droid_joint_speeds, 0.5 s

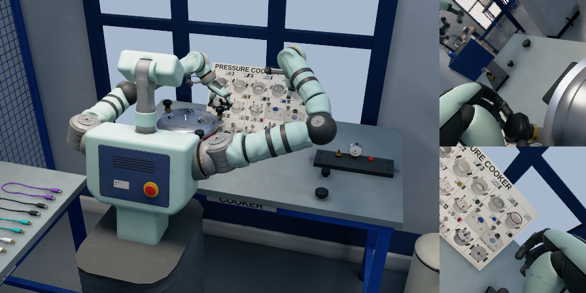R joints 105 107 -62 111 125 -96 65, 473 -379 1141, 0 0 -100, 100 -5 0, 28, tips 13 11 90, 13 67 91, 5 36 62. L joints 99 24 -50 73 126 -93 1, 508 -110 1030, 0 0 -100, 9 100 0, 23, tips 13 -12 91, 14 -59 92, 6 -37 62. Torso joints 179. Base. Camera -1154 -606 1924, 82 25 -52, 28 -96 -1

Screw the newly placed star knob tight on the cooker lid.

[0.00, 0.00, 0.00, 0.00, 0.00, 0.00, 0.00, 0.66, 0.000, 0.000, 0.000, 0.000, 0.000, 0.000, 0.000, 0.000, 0.000, 0.00, 0.00, 0.00, 0.00, 0.00, 0.00, 0.00, 0.94, 0.005, -0.056, -0.020, 0.009, 0.042, -0.027, 0.000, -0.001, -0.009, 0.000, 0.000, 0.000, 0.000]
